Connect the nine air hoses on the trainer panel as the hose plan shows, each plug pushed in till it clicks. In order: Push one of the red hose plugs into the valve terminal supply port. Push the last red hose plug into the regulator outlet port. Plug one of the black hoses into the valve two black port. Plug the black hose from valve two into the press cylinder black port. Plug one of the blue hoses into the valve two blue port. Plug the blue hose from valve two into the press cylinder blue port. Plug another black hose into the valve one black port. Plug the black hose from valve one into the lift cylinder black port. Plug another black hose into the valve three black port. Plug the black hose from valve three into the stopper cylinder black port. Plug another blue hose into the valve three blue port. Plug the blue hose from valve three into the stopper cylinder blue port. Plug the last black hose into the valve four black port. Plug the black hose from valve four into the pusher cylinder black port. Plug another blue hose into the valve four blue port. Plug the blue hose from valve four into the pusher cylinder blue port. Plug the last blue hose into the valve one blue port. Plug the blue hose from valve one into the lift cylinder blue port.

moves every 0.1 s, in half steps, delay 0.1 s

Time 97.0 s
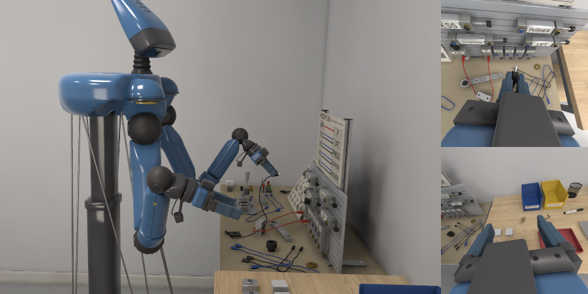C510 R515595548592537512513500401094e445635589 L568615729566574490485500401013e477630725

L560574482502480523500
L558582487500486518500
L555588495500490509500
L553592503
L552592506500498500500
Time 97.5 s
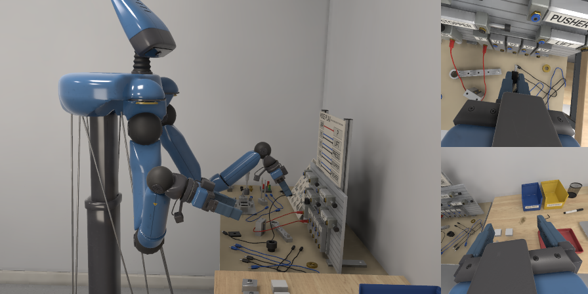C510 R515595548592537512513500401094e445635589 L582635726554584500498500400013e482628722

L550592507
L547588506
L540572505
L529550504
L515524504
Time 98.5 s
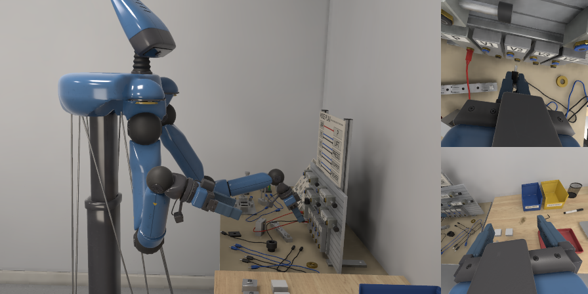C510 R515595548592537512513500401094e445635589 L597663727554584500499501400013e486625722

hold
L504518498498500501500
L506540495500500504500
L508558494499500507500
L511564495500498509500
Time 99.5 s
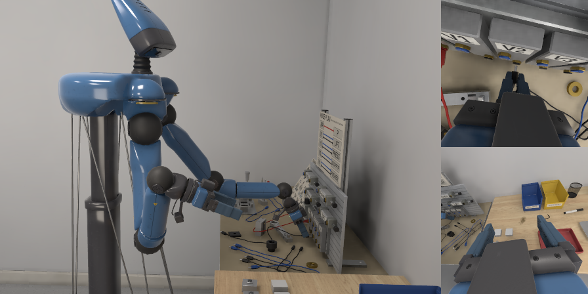C510 R515595548592537512513500401094e445635589 L604680725548588500500500400013e496619722

L512498501
L512498501
hold
hold
hold
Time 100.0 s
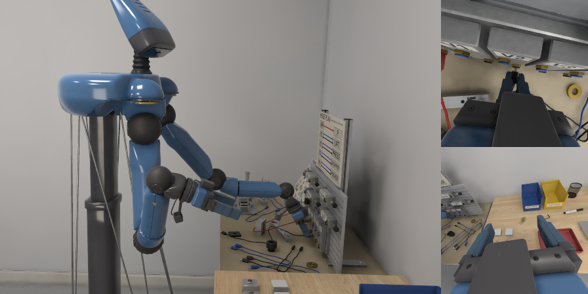C510 R514595548592537512513500401094e445635589 L605680725547588500500500400013e498617722

L509498500
L513498500
L518496500
L522496500
L527496500
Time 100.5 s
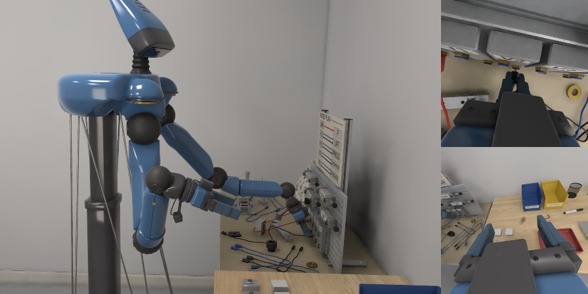C510 R514595548592537512513500401094e445635589 L605680725546589500500500400013e500616722

L530494501
L522494500
hold
hold
hold
L516494501
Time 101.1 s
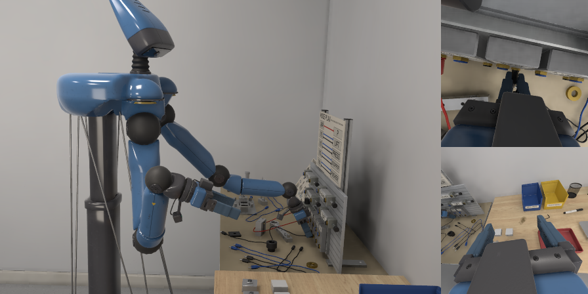C510 R514595548592537512513500401094e445635589 L607680725545589500500500400013e502613722

L509496500
L503496501
L496498500
hold
hold
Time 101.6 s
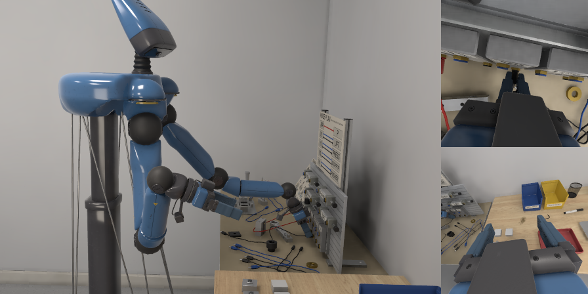C510 R515595548592537512513500401094e445635589 L607680725547588500500500400013e499616722

hold
L500498500
L500498500500500500510
L500498500500500500505
hold
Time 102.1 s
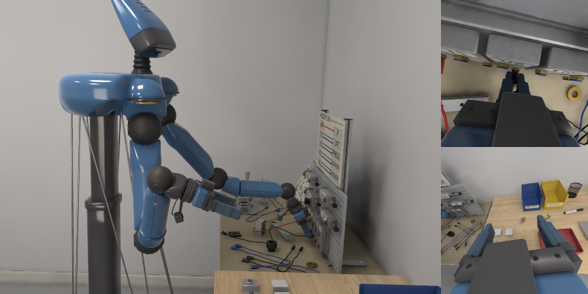C510 R515595548592537512513500401094e445635589 L607680725548588500500500400013e499616722

L500498500
hold
hold
hold
hold
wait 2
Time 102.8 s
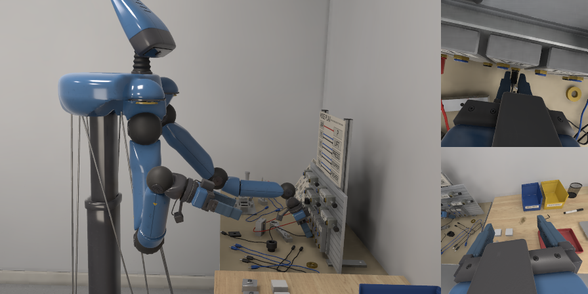C510 R515595548592537512513500401094e445635589 L607680725548588500500500400018e499616722

L494480501
L487456500
L470436502
L453422501
L446412500499500498500
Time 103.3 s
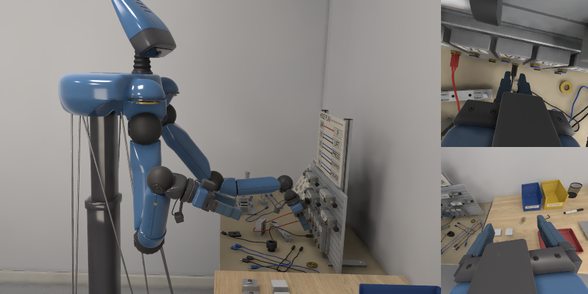C510 R515595548592537512513500401094e445635589 L602669725548588500500500400018e495620722

L446406500500500496500
L447406501
L446406504500500496505
L437418508500494496500
L427436515500484496500
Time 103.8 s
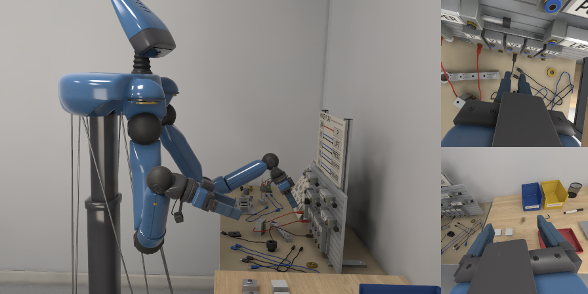C510 R515595548592537512513500401094e445635589 L586643726552585500501500400018e484627722

L424476526499474498500
L421518534500466500500
L423540538500464500500
L425546539500462500500
L426548541500462500500
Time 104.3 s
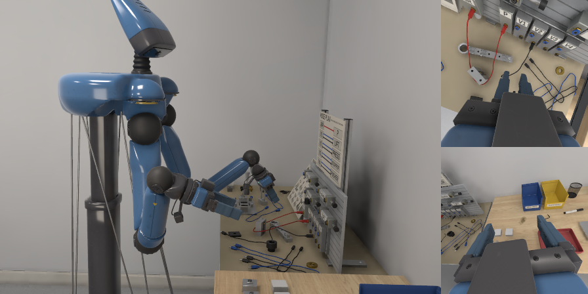C510 R515595548592537512513500401094e445635589 L563645735551584517532499405023e464635721

L427548538502462499500
L425546539502462499500
L425546537500464500500
L425548537500464500500
L425546539502462499500
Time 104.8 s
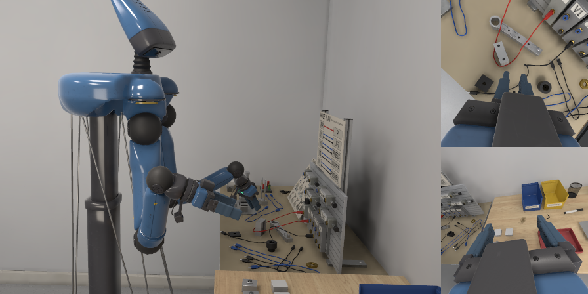C510 R515595548592537512513500401094e445635589 L542658745542584534563499422023e443638720

L424546540502462499500
L423548538501462502500
L424546535501462502500
L427544533502464499500
L441536529502472499500
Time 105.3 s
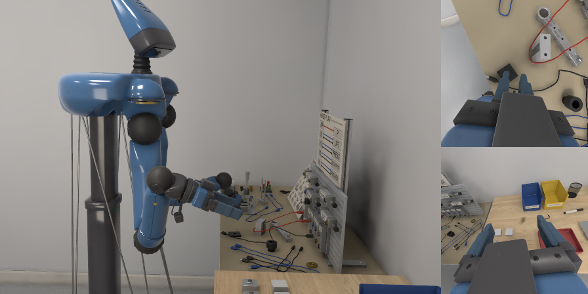C510 R515595548592537512513500401094e445635589 L523670755529584546585500447023e430638718

L459526520500480500500
L478514509
hold
L500498500
hold
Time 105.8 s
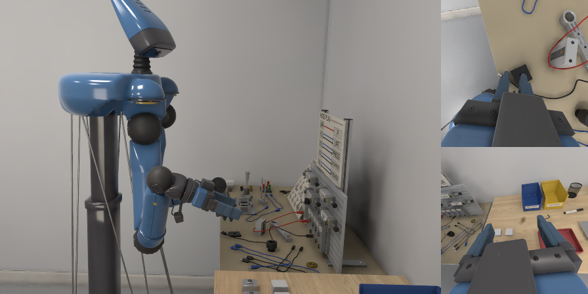C510 R515595548592537512513500401094e445635589 L515675758524584550591499458023e423637717

hold
L500500500
R500496500 L500496500
R500484500e500484500 L500484500e503484501
R500468500e499468503 L500468500e501466502
R500456500e500458500 L500456500e503458501
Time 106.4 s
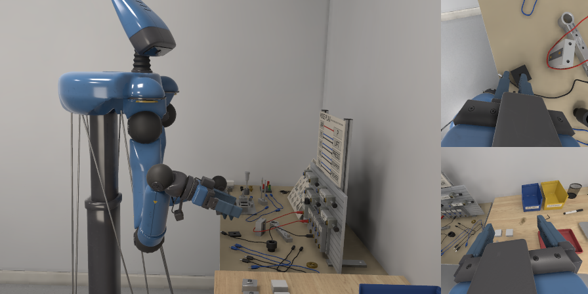C510 R515591548592537512513500401094e445632589 L516671758524584550591500458023e423634717

R498448501e502456490 L500448500e503460501
R498452501e503458492 L500454500e503460501
R500458500e501460497 L500460500e500460500
R500460500e500460500 L500460500e500460500
R500462500e499460503 L500462500e500460500
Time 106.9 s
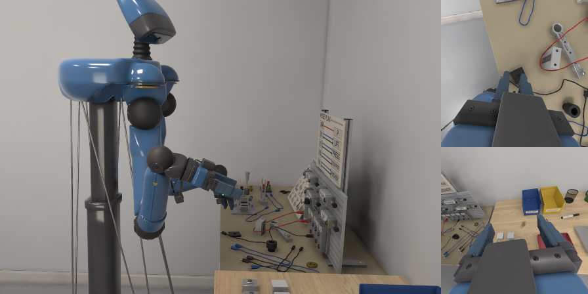C510 R515580548592537512513500401094e446622587 L516659758524584550591499458023e424625717

R500460500e499460503 L500460500e500460500
R500464500e498462505 L498464501e500460500
R500476500e497468512 L498478501e498464501
hold
L500498500
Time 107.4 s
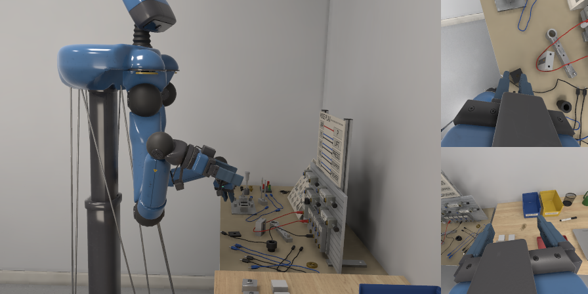C510 R515571548592537512513499401094e445611589 L515651758524584550591500458023e423613717

R500500500
hold
hold
L498506501500490500500
L496516502500480500500
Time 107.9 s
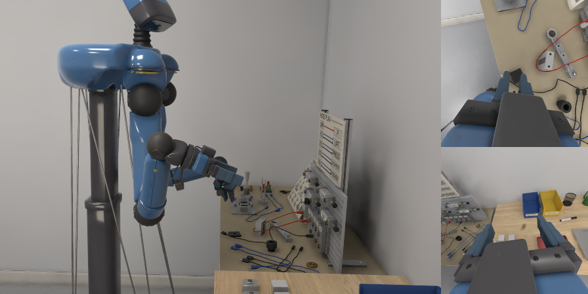C510 R515571548592537512513500401094e445612589 L515651758523584550591499459023e423613717

L496524502500474500500
L496530502500468500500
L496534500501464502500
L496534500500462500500
L496532500500462500500
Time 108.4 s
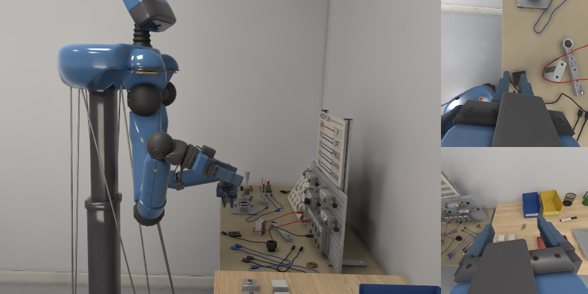C510 R515571548592537512513500401094e445612589 L514660759505583555600500491023e431614719

L494532501500464500500
L493532499500464500500
L495534498498462501500
L496532497498462501500
L495532498500464500500
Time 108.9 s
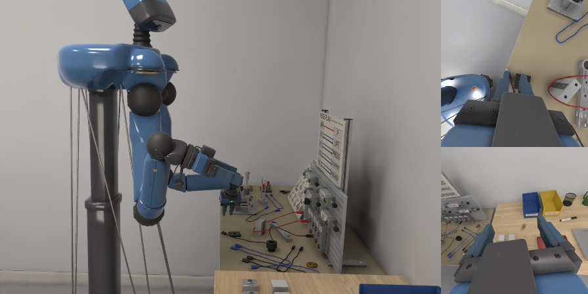C510 R515571548592537512513500401094e445612589 L513669758485584553596500527023e442615720

L495534498500464500500
L495534498500464500500
L496532497499464498500
L494530496500464500500
L496524497498472501500
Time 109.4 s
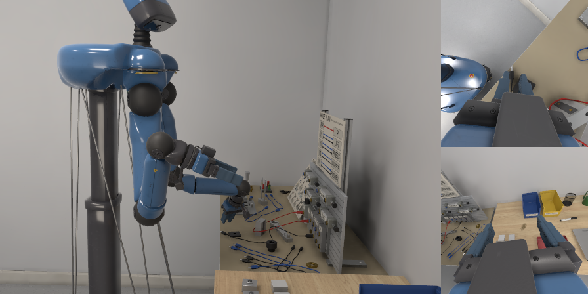C510 R515571548592537512513500401094e445612589 L511679758468583545581500558023e452614721

L499516498498482501500
L499508498500490500500
hold
hold
hold
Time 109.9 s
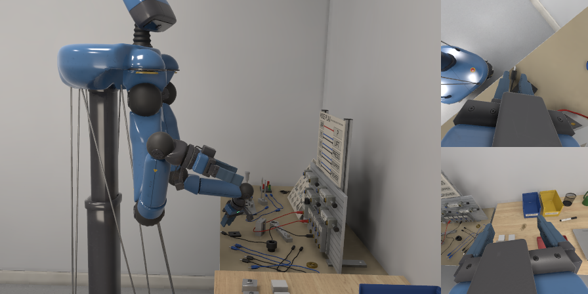C510 R515571548592537512513500401094e445612589 L511681757464583542576500565023e455613722

hold
hold
L493516508499502498494
L489534514499504498500
L490538512
L495534507500502500500
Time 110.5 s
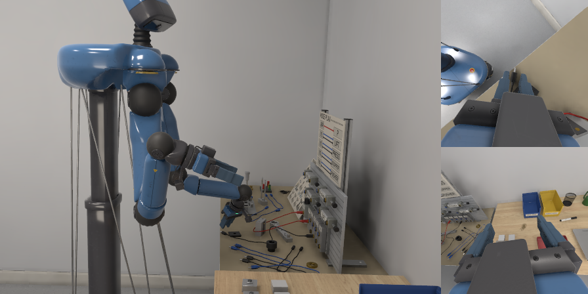C510 R515571548592537512513500401094e445612589 L509686759465584542577500564023e455613722

L497530504
L499524503499500498508
L500514500
hold
hold
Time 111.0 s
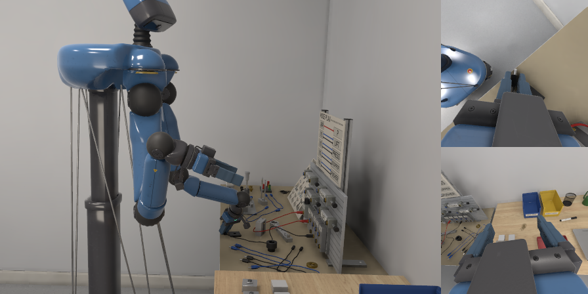C510 R515571548592537512513500401094e445612589 L509692760465584542577500564020e456613722

hold
hold
L502500499500500500494
L505500497
L508498494
hold
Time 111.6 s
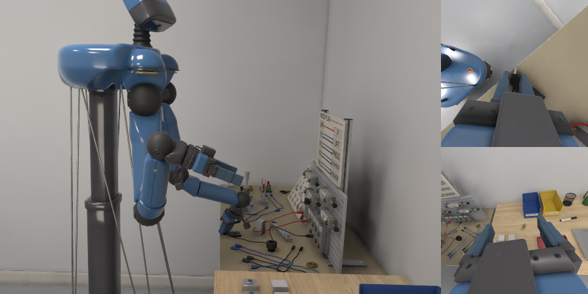C510 R515571548592537512513500401094e445612589 L509692759466584542577500564025e456613722

L501500497
L500500500500500500480
hold
hold
hold
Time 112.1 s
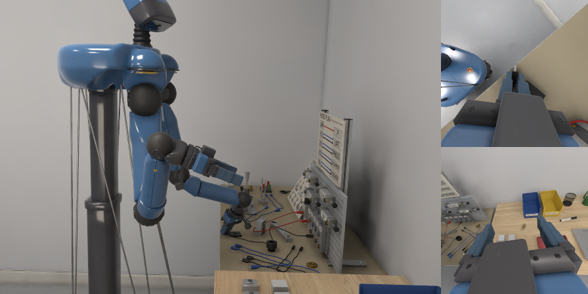C510 R515571548592537512513500401094e445612589 L510692759466584542577500564014e457613722

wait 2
L500476500
L500448500500502500500
L503420501501508502500
L508404503501514502500
L515412504503524501500
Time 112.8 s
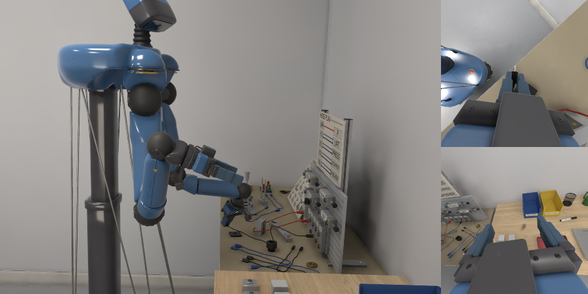C510 R515571548592537512513500401094e445612589 L511679759467584543580500560014e453614722

L519432506504534503500
L521444507504538503500
L523450506503536501500
L523454506503536501500
L523454506503538501500
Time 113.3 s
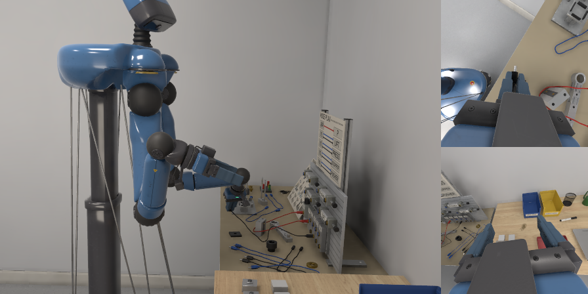C510 R515571548592537512513500401094e445612589 L517660761484583554596500529014e447614720

L522454505503538501500
L522454505503536501500
L522454505503536501500
L524454504502536499500
L529456504502536499500
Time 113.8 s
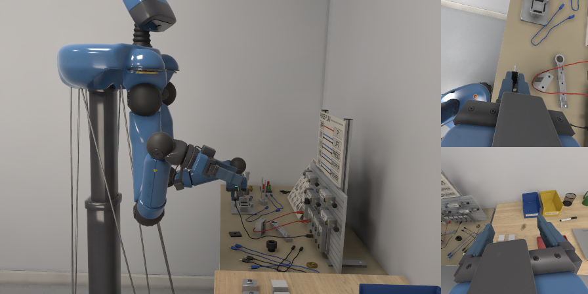C510 R515571548592537512513500401094e445612589 L523649762502582558600500497014e444615720

L531456505502538499500
L538458506502536499500
L546462507502536499500
L550462507502538499500
L552464506500538500500
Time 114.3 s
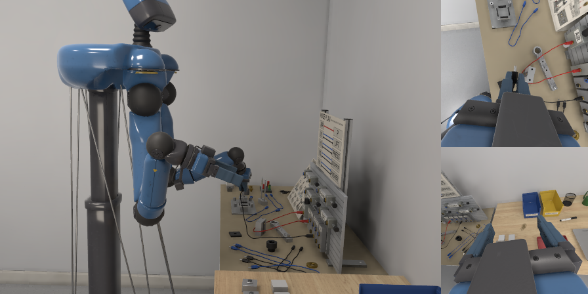C510 R515571548592537512513500401094e445612589 L535636764525581554591500458014e445614720

L553464508500536500500
L553464508502536499500
L552462506502536499500
L551462504501536497500
L551464504499538498500
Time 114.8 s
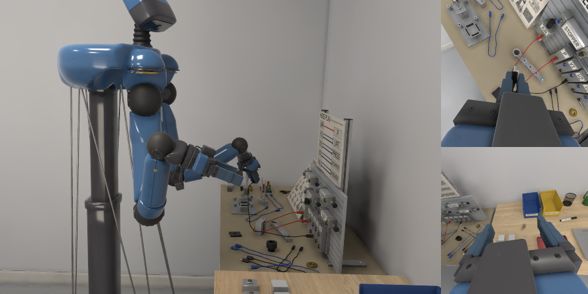C510 R515571548592537512513500401094e445612589 L550626765542580543571500430014e454613723

L552464506500538500500
L551464504500536500500
L551464504501536497500
L549464505501536497500
L548462503500538500500
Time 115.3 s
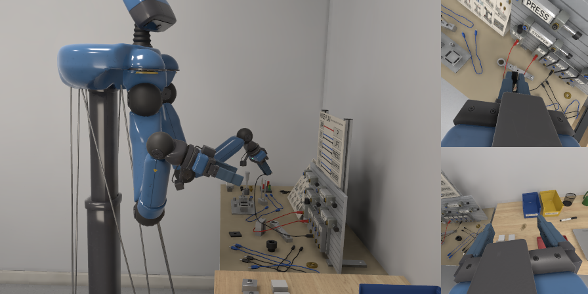C510 R515571548592537512513500401094e445612589 L562617767554579527545500411014e464611728

L548462503500538500500
L551464504499536498500
L557466503500536500500
L563470502501534502500
L580484501498526505500
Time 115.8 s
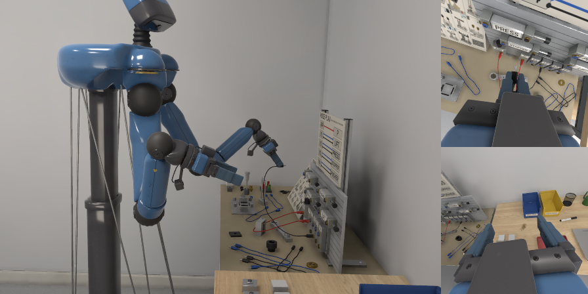C510 R515571548592537512513500401094e445612589 L577607768560580507511500401014e478604736

L591500500498518510500
L580508499500508509500
L555508500501502506500
L527504500
L506500499
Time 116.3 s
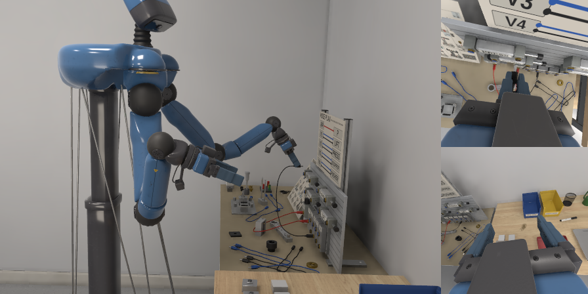C510 R515571548592537512513500401094e445612589 L598608768554584499499500400014e497591742

L497500499500498500500
hold
hold
hold
hold
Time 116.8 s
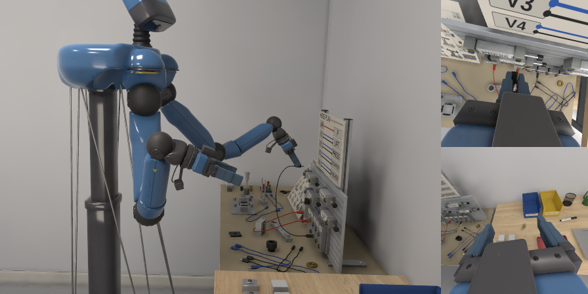C510 R515571548592537512513500401094e445612589 L597608768554584500500500400014e497591742

hold
hold
L501518497
L505540493
L509556491
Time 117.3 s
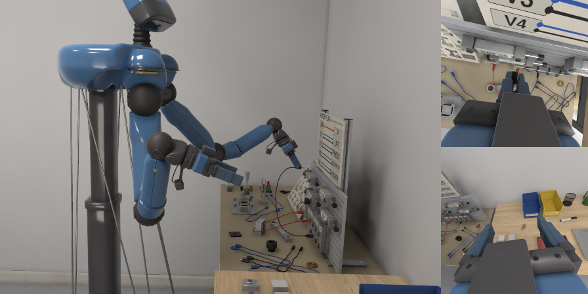C510 R514571548592537512513500401094e445612589 L598612767554584500500500400014e496592741

L512564492
L517554494
L522538494
L521518497
L517504498
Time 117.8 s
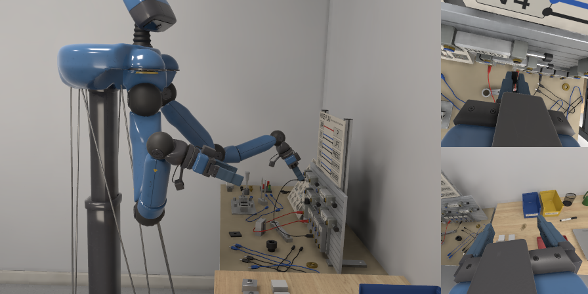C510 R515571548592537512513500401094e445612589 L603625765554584500500500400014e497591740

L515498499
L513498500
hold
L508498503501500497500
hold
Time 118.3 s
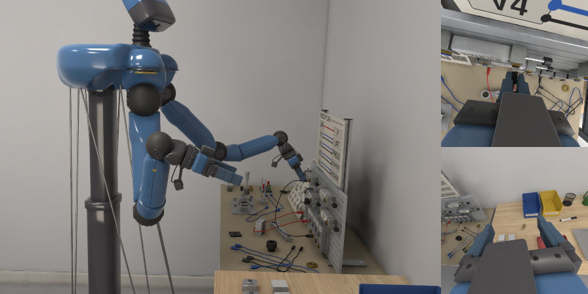C510 R514571548592537512513500401094e445612589 L604625765554584500500500400014e499590740

hold
L505498502
hold
hold
L510498502
L514498502
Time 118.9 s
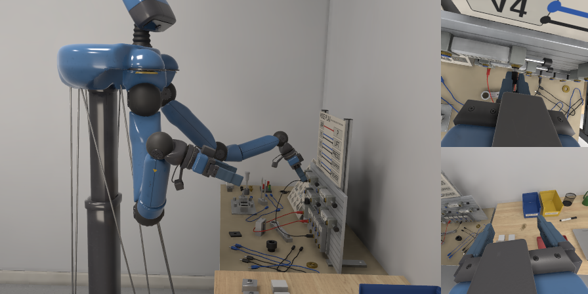C510 R514571548592537512513500401094e445612589 L605625765554584500500500400014e499590740

L519498502
L523496502
L528496502
L530496501
L523496502
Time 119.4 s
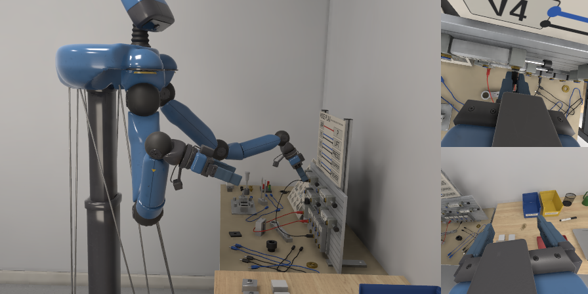C510 R514571548592537512513500401094e445612589 L607625765553585500500500400014e502587740

hold
hold
hold
L516496501
L507498501
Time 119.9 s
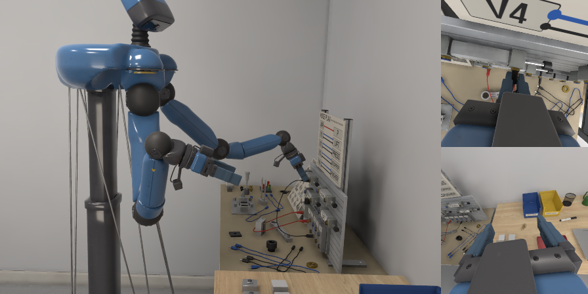C510 R513571548592537512513500401094e445612589 L607625765552585500500500400013e502586740

L500498500
L496498500
L495498498
hold
hold
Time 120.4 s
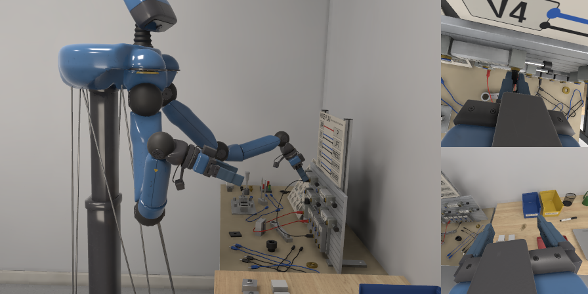C510 R515571548592538512513500401094e445612589 L607625765555584500500500400013e500589740

L497498499
L500498500500500500510
L500498500500500500505
hold
hold
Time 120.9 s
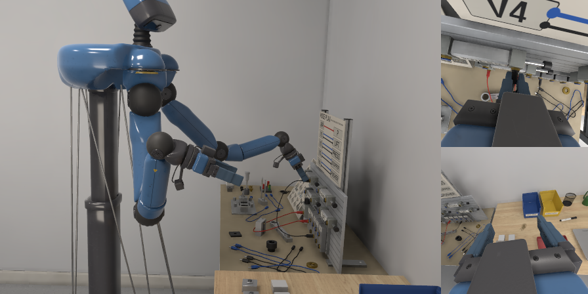C510 R515571548592537512513500401094e445612589 L607625765555584500500500400013e500589740

hold
hold
hold
hold
L496480500
L487458500
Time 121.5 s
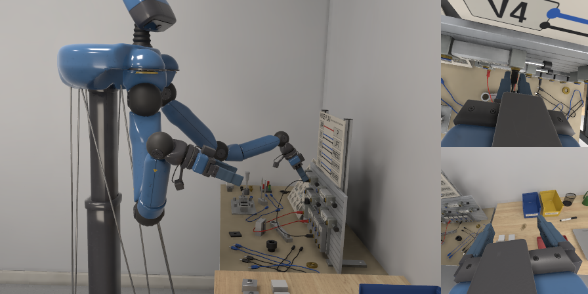C510 R515571548592537512513500401094e445612589 L607625765555584500500500400018e500589740

L471440501
L455428500500502500505
L444428494500506500500
L442440486500512500500
L453478472498522501500
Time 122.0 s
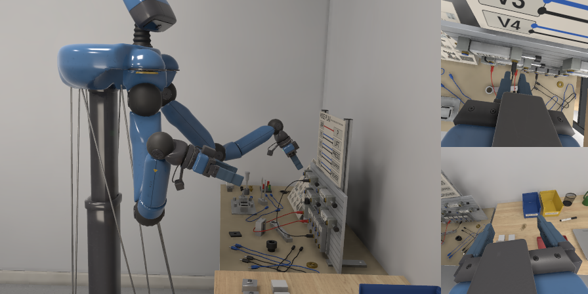C510 R515571548592537512513500401094e445612589 L597609765555583499498501400018e496592740

L467516460498532501500
L474534457501536502500
L474536457501538502500
L472534456499538503500
L470534457499536503500
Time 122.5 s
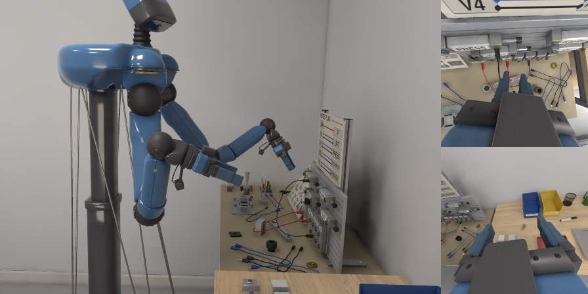C510 R515571548592537512513500401094e445612589 L588611755552584484470501405023e490597739

L470532457500536500500
L469534455500536500500
L470532457501536502500
L470534457501536502500
L471534459500536500500
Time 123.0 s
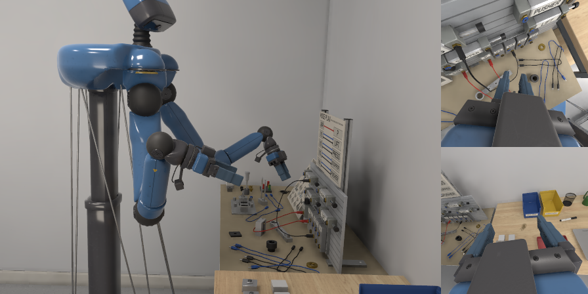C510 R515571548592537512513500401094e445612589 L578621741541585466436500423023e484601736

L471534459501536502500
L468532458501536502500
L469532459500536500500
L469534459501536502500
L469532459501536502500
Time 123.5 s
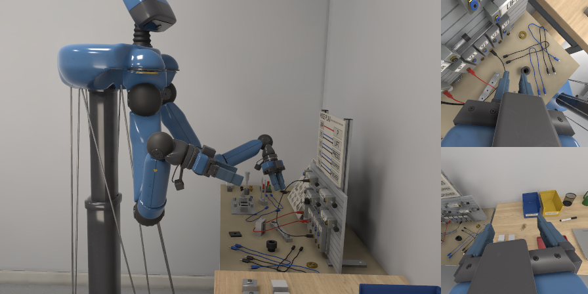C510 R515571548592537512513500401094e445612589 L570631730527585455414500450023e481604733

L469532459500536500500
L469534459500536500500
L469534459501536502500
L468532462503536501500
L468532462502536499500
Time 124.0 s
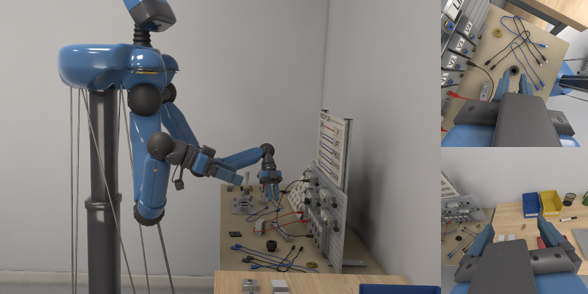C510 R515571548592537512513500401094e445612589 L562640718509586449402500482023e480605729

L468532462500536500500
L470532461501536502500
L470534461502536499500
L468534462502536499500
L469532464500536500500
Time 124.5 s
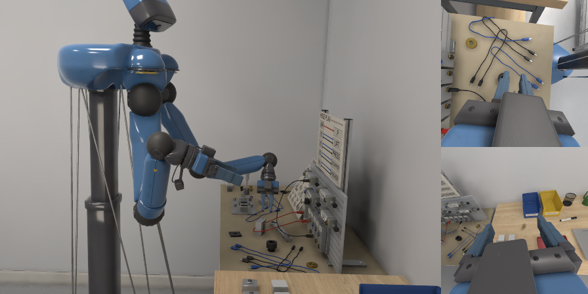C510 R515571548592537512513500401094e445612589 L554649708493586450401500514023e479605726

L469532464500536500500
L469532464502536499500
L469532464502536499500
L469534464502536499500
L469534464500536500500
